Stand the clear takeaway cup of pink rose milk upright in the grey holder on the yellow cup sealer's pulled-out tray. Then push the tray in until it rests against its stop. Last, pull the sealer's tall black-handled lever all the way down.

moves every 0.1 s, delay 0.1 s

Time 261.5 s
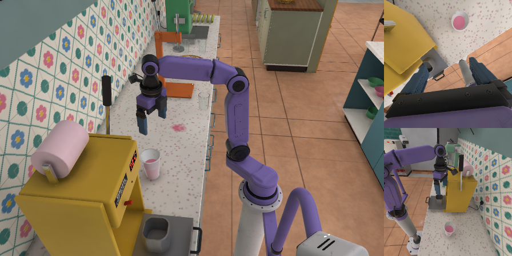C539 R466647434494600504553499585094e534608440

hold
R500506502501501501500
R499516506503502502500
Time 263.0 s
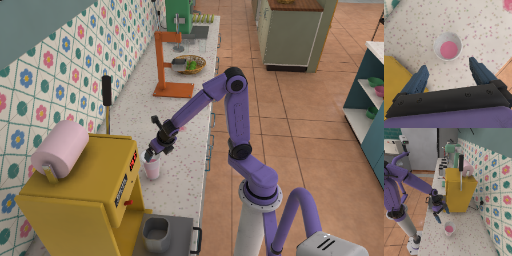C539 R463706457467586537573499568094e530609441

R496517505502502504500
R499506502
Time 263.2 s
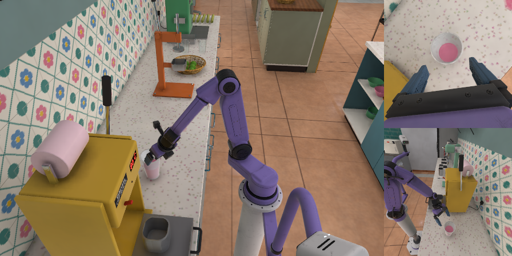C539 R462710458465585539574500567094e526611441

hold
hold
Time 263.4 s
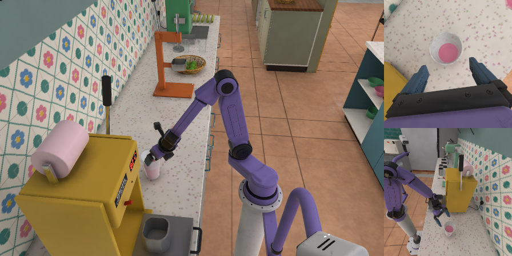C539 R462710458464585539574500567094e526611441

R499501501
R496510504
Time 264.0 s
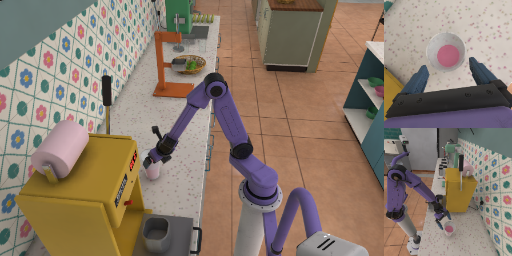C539 R458720462464585540574500567094e515615442

R490515511
R491511511
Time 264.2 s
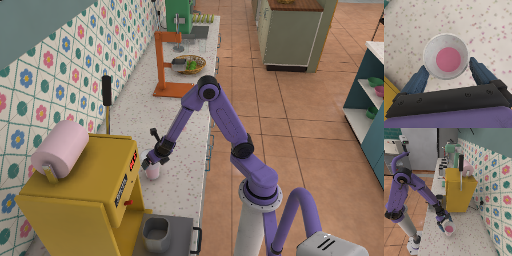C539 R456723464464585539574500567094e513617443

R491509510
R495506506
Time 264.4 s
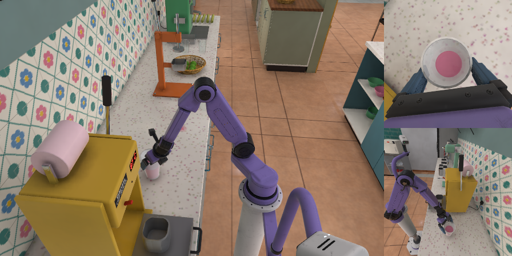C539 R454726467464585540574500567094e509620445

hold
hold
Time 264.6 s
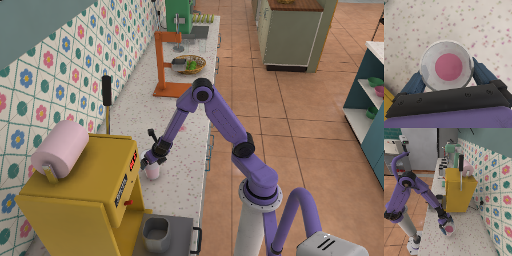C539 R453727468464585539574500567094e508620445

R500499500500500500492
hold
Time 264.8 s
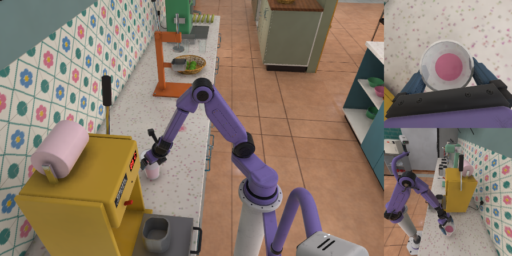C539 R453726468464585539574500567094e508620445

hold
R500500500500500500492
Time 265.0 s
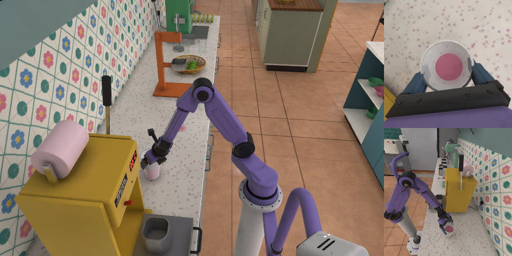C539 R453726468464585539574500567087e508620445

hold
hold
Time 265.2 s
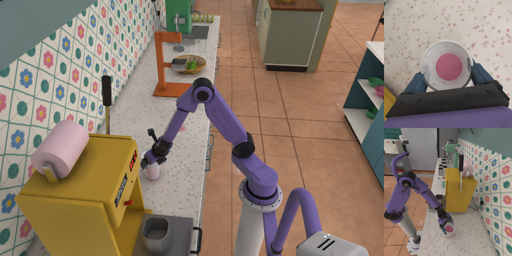C539 R453726468464585539574500567085e508620445

hold
hold
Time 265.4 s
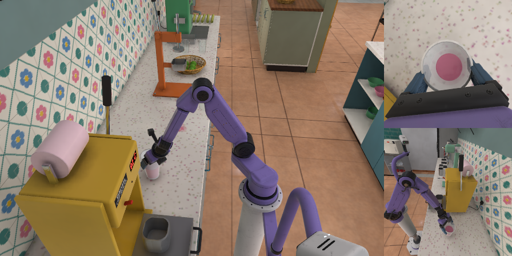C539 R453726468464585539574500567084e508620445

R500491498500498500492
R502480494500494500500
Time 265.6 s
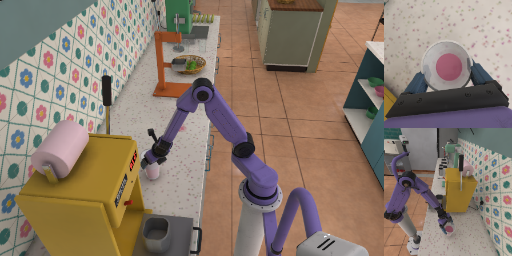C539 R453725467464585539574500568084e510619445

R505470487500490500500
R509463479500487500500
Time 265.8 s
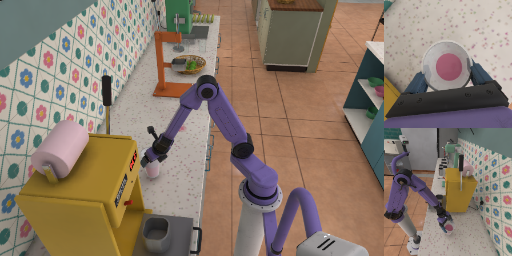C539 R454720466462585537570500571083e512617445

R514465468501485500500
R519472459501484500500
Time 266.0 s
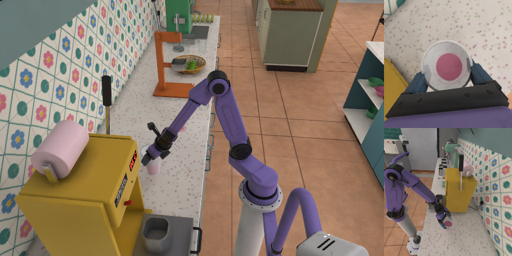C539 R457710458457585532559500580083e525611442

R521477455500484500500
R522481453499484500500e538495502
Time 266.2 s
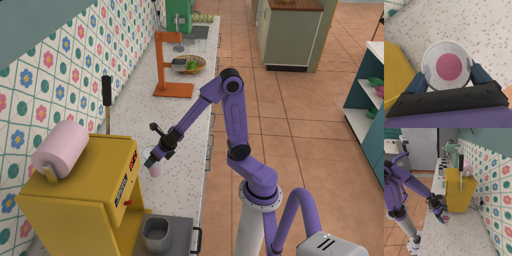C539 R462705448453584527549500587083e535608440

R523483451500484500500e532498509
R523484451500484500500e526499511
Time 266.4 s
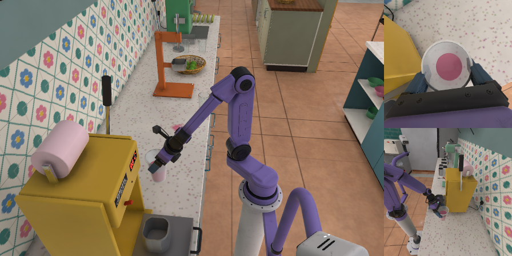C539 R466702440451584522541500591083e539608441

R521484450499484500500e519500510
R519485449499484500500
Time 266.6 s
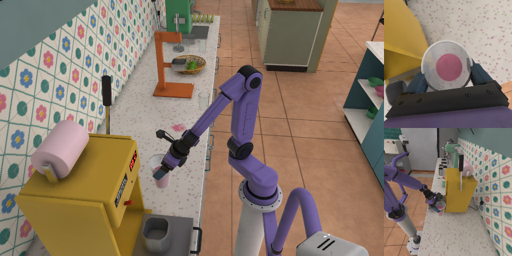C539 R471698426448584514527500596083e547608444

R515486447500483500500
R511487446500482499500
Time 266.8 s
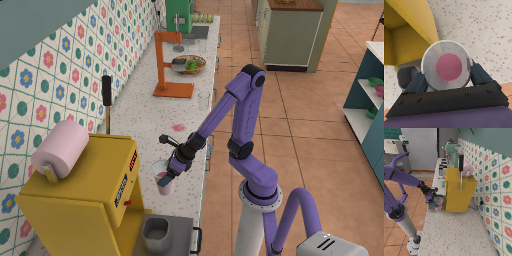C539 R474695418447584509517500598083e548608445

R504490444500482499500
R497493444500482500500
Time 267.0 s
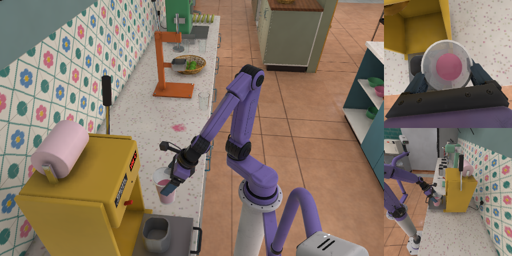C539 R476692402447585501500499600083e545608444

R489497447499484500500
R484500454499486500500
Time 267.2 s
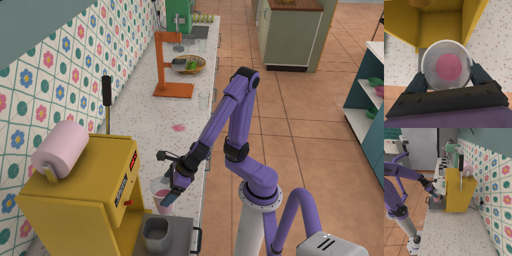C539 R473692390447585494488500599083e540608438

R484501466500489501500
R487501478500492501500
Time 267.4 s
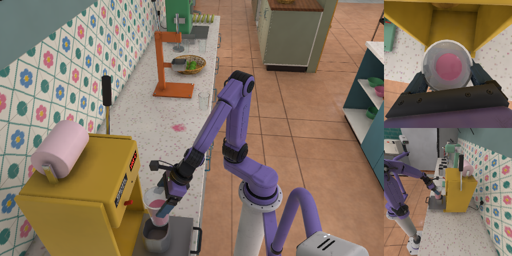C539 R470692383448585489479500598083e536608433

R492501488
hold
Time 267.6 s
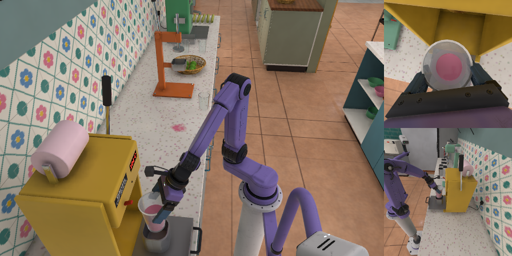C539 R468692380448585487475500597083e534608432

R500499500
hold
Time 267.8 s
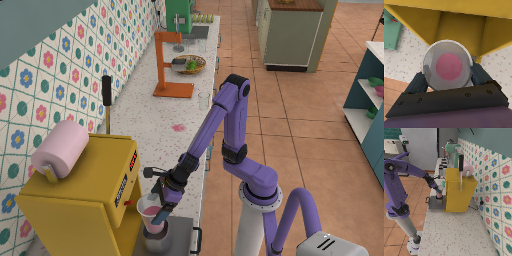C539 R468692379448585487475500597083e534608431

R500501501
R500508500
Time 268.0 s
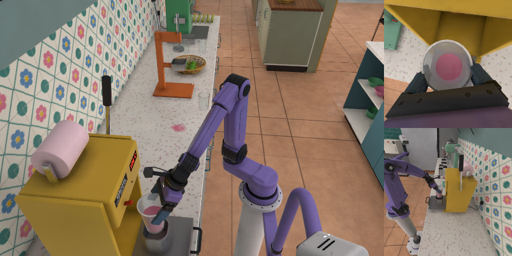C539 R468693380448585487475500597083e534608431

R500516500
R500521500
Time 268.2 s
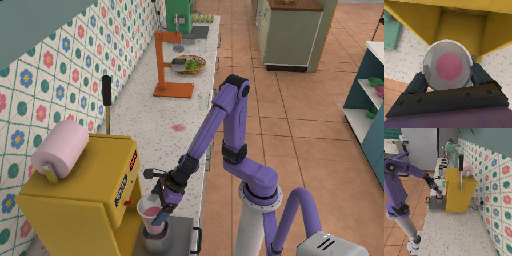C539 R467696380448584487476500597083e532609429

R500524501
R501526501
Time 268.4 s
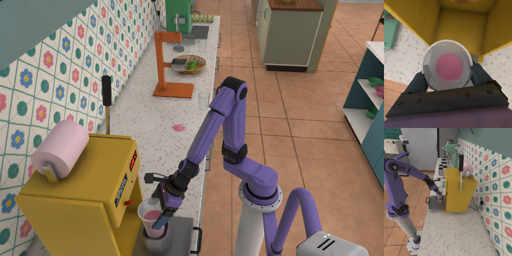C539 R467700380448584487476500597083e531609428

R501525500e491509488
R501522500
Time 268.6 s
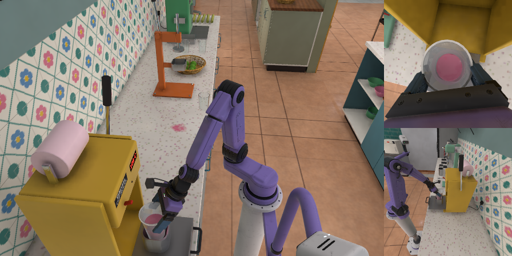C539 R468708380448584487476500597083e528611423

R501519500
R501515500
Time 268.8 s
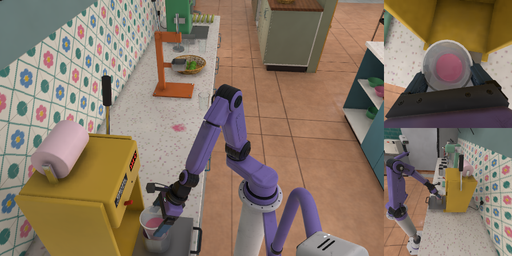C539 R468712380448584487476500597083e526613421

R500512500500500500514
hold
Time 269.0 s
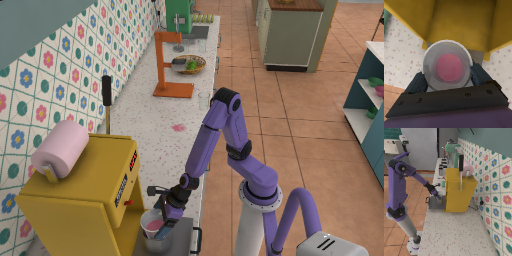C539 R468715380448585487476500597083e525615419

R500501500
hold
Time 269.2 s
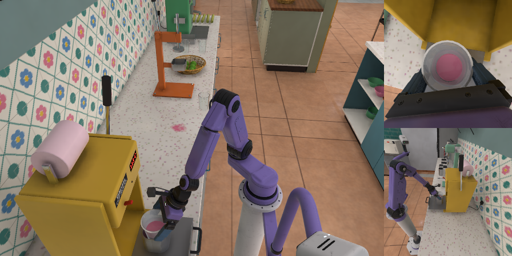C539 R468715380448584487476500597094e525615419

hold
hold
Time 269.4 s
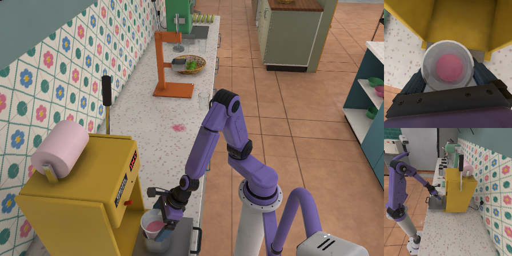C539 R468715380448584487476500597094e525615419

R510498503500499499500
R522497506500497499500
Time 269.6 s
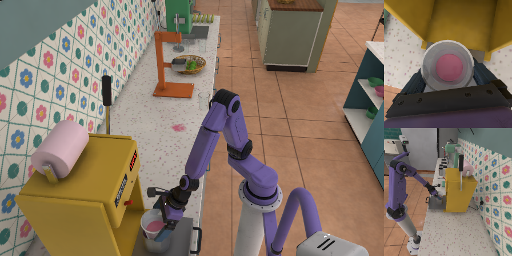C539 R469715380449585487475500597094e526614420

R534496506500496499500
R544496506501496498460
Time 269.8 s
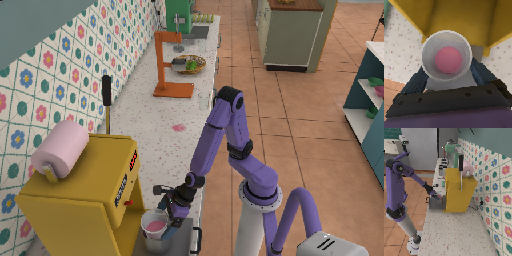C539 R477714381450585485472500596094e530612423

R549499501501495497460
R550504493501495497460
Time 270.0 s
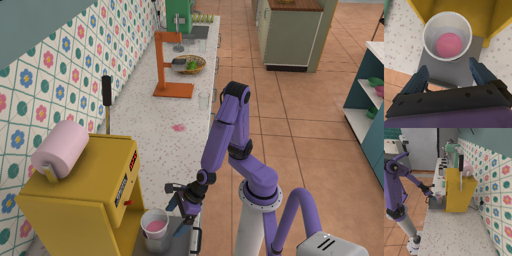C539 R488714382452586484468500595094e535611426

R550507488501495498500
R549510485501495497500
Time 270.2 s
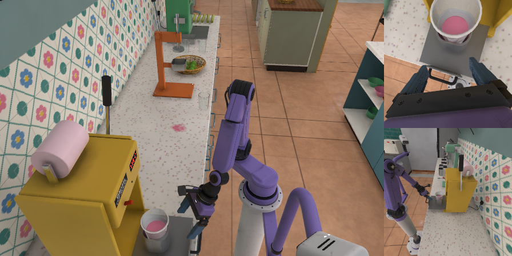C539 R499715379453587483465500594071e538610425

R546516485501495497460
R541523487502494497460
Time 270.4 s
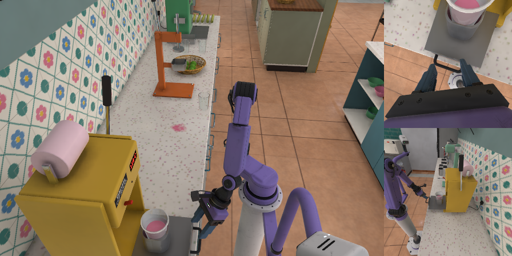C539 R509718375456588482461500592030e540611421

R527531491501495497470
R513537495501496497500
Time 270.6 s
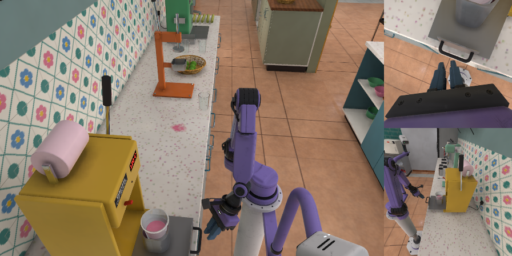C539 R515725373458589481458500591000e540613412

R501531499501496498500
R491520500
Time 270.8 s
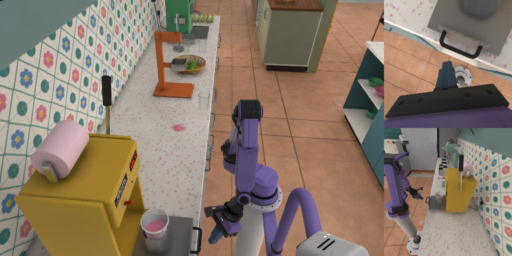C539 R516732373460589480455499589000e539617404

R484510501500500499500
R481503502499502500500
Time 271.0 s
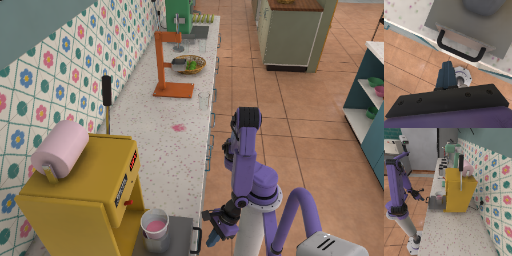C539 R512735373460590480455499589000e537619402

R478500503499503501500
R473500502499504502500
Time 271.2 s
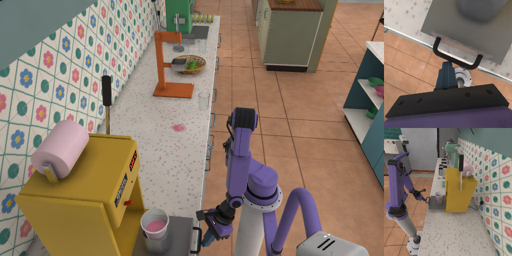C539 R509735374460589480456500590000e536619403

R467500502499506503500
R463500503499508503500
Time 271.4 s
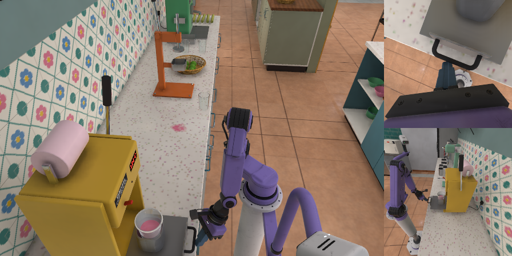C539 R501735374457588482461500592000e531620403

R462500503499508503500
R461500503499507503500
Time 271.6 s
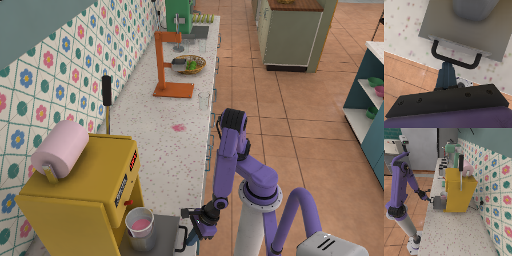C539 R492735375454587484467500594000e527621404

R461500503499507504500
R462499503499508504500
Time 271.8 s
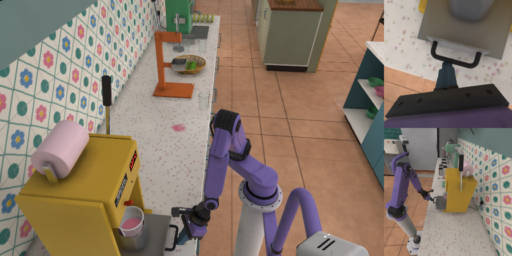C539 R483735376451586486472500596000e522623404

R465499503499507503500
R469499503499506503500
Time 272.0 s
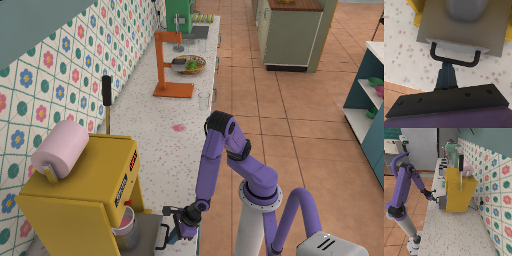C539 R475735377449585488477500597000e518624404

R477499502500505502500
R485499502500503502500
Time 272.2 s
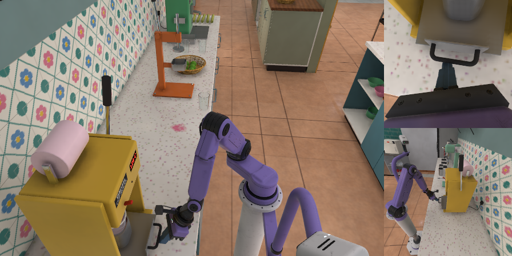C539 R470735377447584490481500598000e515625404

R489499501500502502500
R490499501500502501500
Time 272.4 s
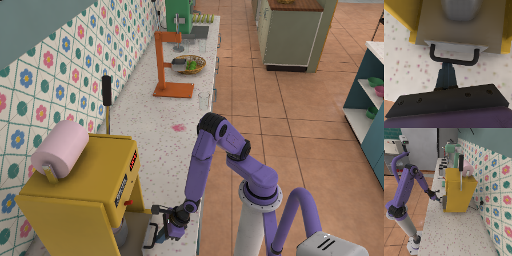C539 R467735378446584491482500598000e514625404

R493499501
R497499501500501501500
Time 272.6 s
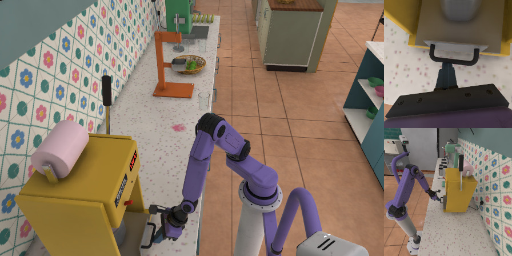C539 R466735378446584491483500599000e514625404

hold
hold
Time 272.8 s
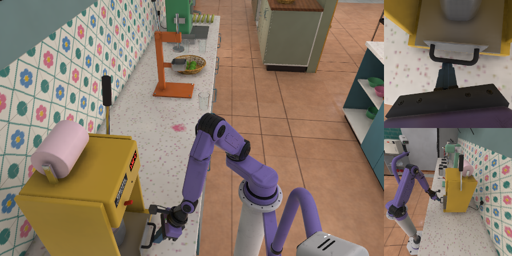C539 R466735378446584491483500599000e514626404

R504491501
R511481501500502502500
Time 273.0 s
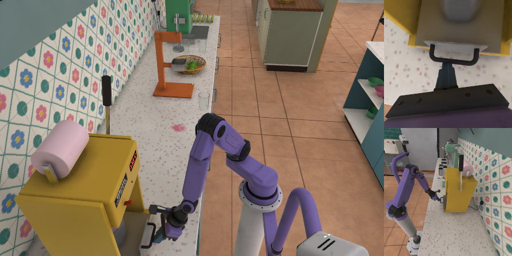C539 R467735378446584491484500599000e514626404

R515467503500503503500
R517458507500503502540
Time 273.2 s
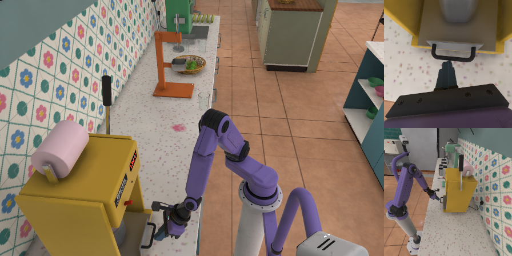C539 R470727378444582492486500599000e519619407

R511454512500503502540
R505453516500503502540e528479545
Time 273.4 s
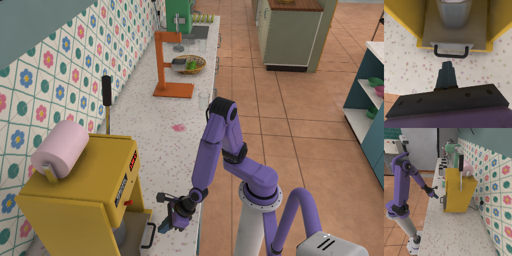C539 R473717381442581493488500599000e525613414

R502452517500503501540e530486549
R502451517500503501540
